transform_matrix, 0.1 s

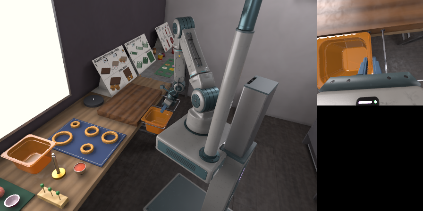R 401 -125 42, 35 18 -92, 33 -94 -6, 14. Base. Camera -286 795 833, 52 -66 -55, -76 -65 7
matrix: 0.877 0.332 0.348 0.401 0.285 -0.941 0.180 -0.125 0.388 -0.059 -0.920 0.042; gripper: 0.014
base: 0.000 0.000 0.000

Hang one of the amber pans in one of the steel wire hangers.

matrix: 0.877 0.331 0.347 0.402 0.283 -0.942 0.182 -0.124 0.387 -0.062 -0.920 0.028; gripper: 0.000
